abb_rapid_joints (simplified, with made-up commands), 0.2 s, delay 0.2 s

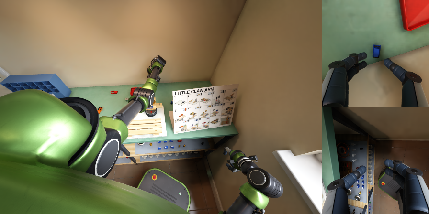R joints 17 -20 143 35 -83 129, 400 -241 829, 26 -1 -97, -75 -63 -19, 41, tips 0 -30 145, 12 28 147, -12 29 147. L joints 14 57 42 -38 -84 -98, 769 456 861, 14 1 -99, -6 100 0, 38, tips 0 28 146, 12 -27 146, -12 -27 147. Torso joints 502. Base. Camera 100 36 1501, 54 28 -79, 46 -89 0
T_ROB_R: MoveAbsJ [16.6,-20.1,142.6,35.3,-82.7,129.1], v10, fine, tool0;
T_ROB_R: g_MoveTo 41.4;
T_ROB_R: Set_thumb [0.0,-29.9,145.1];
T_ROB_R: Set_index [11.5,28.5,146.6];
T_ROB_R: Set_middle [-11.5,28.8,146.9];
T_ROB_L: MoveAbsJ [13.8,56.5,42.3,-38.1,-83.8,-98.2], v10, fine, tool0;
T_ROB_L: g_MoveTo 37.7;
T_ROB_L: Set_thumb [0.0,27.9,145.6];
T_ROB_L: Set_index [11.5,-27.1,146.4];
T_ROB_L: Set_middle [-11.5,-26.6,146.6];
Set_torso [502.3];
Set_base [0.0,0.0,0.0];

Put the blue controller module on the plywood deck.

T_ROB_R: MoveAbsJ [16.6,-20.2,142.5,35.2,-82.6,129.0], v10, fine, tool0;
T_ROB_R: g_MoveTo 41.7;
T_ROB_R: Set_thumb [0.0,-29.2,145.1];
T_ROB_R: Set_index [11.5,28.6,146.5];
T_ROB_R: Set_middle [-11.5,29.5,146.8];
T_ROB_L: MoveAbsJ [14.0,56.4,38.2,-38.3,-80.6,-95.9], v100, fine, tool0;
T_ROB_L: g_MoveTo 37.5;
T_ROB_L: Set_thumb [0.0,27.8,145.7];
T_ROB_L: Set_index [11.5,-27.2,146.3];
T_ROB_L: Set_middle [-11.5,-26.1,146.1];
Set_base [0.1,-0.1,0.0];
